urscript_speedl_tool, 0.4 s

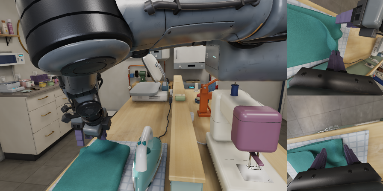R -267 366 698, 0 100 -3, 17 3 99, 56. L -165 307 610, 0 81 58, 17 -57 80, 2. Base. Camera 452, -1 25 97, 100 3 0

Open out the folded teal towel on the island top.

speedl(in_tool([-0.001, 0.039, 0.028, 0.59, 0.00, 0.00]), a=5) # right
rq_move(139) # right
speedl(in_tool([0.000, 0.000, 0.000, 0.00, 0.00, 0.00]), a=5) # left
rq_move(255) # left
set_base([0.000, 0.000, 0.000])
